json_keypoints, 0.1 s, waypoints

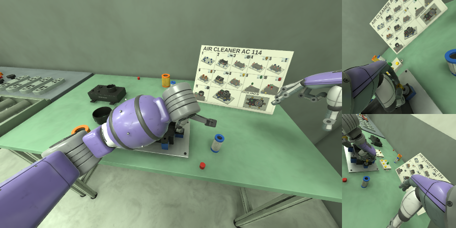R 439 -349 1052, -1 0 -100, 90 43 -1, 96, tips 15 -12 123, 23 106 124, 6 106 125, -10 41 66. L 514 -33 916, 6 14 -99, -97 24 -3, 4, tips 18 -33 106, 19 -59 108, 7 -45 63, -10 -43 56. Base. Head 0 41. Camera 186 0 1267, 75 0 -66, 0 -100 0
{"right": {"points": [439.1, -349.2, 1171.9, 386.2, -374.6, 1052.2, 490.8, -324.4, 1051.6], "thumb": [15.3, -12.4, 123.0], "index": [23.2, 106.4, 124.0], "middle": [6.0, 105.9, 125.5], "ring": [-9.9, 40.6, 65.9]}, "left": {"points": [506.4, -50.5, 1034.9, 502.3, -30.4, 916.1, 525.4, -36.2, 916.7], "thumb": [17.7, -33.1, 106.2], "index": [18.8, -59.0, 108.2], "middle": [6.6, -44.9, 62.8], "ring": [-10.0, -42.7, 55.8]}, "base": [0.0, 0.0, 0.000], "head": [0.002, 0.720]}

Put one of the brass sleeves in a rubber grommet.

{"right": {"points": [439.1, -348.4, 1172.5, 386.2, -373.4, 1052.7, 491.2, -324.2, 1052.2], "thumb": [15.3, -12.4, 123.1], "index": [23.1, 105.8, 124.6], "middle": [6.0, 105.7, 125.4], "ring": [-9.9, 40.6, 65.1]}, "left": {"points": [505.6, -49.6, 1033.1, 502.9, -30.9, 914.1, 522.8, -35.7, 914.7], "thumb": [17.9, -37.5, 103.8], "index": [19.7, -53.0, 105.4], "ring": [-9.9, -42.8, 55.7]}, "base": [-0.5, 0.0, 0.000], "head": [0.005, 0.706]}
